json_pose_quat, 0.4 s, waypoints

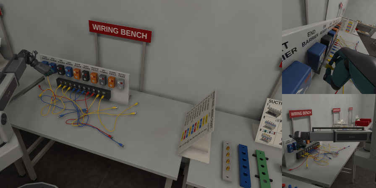R 649 381 161, 39 12 -91, 29 -96 0, 0, tips 18 36 104, 19 60 104, 7 33 70, -8 28 64, -17 31 57. Base. Camera -146 -984 1047, 68 44 -58, 58 -81 6
{"arm": {"position": [0.649, 0.381, 0.161], "rotation": [0.031, -0.968, -0.144, -0.204], "gripper": 0.000, "thumb": [0.018, 0.036, 0.104], "index": [0.019, 0.060, 0.104], "middle": [0.007, 0.033, 0.070], "ring": [-0.008, 0.028, 0.064], "little": [-0.017, 0.031, 0.057]}, "base": [0.000, 0.000, 0.000]}

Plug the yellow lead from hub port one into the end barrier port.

{"arm": {"position": [0.649, 0.384, 0.165], "thumb": [0.020, 0.046, 0.098], "index": [0.021, 0.050, 0.099], "middle": [0.007, 0.032, 0.070], "ring": [-0.008, 0.029, 0.064], "little": [-0.017, 0.031, 0.058]}}
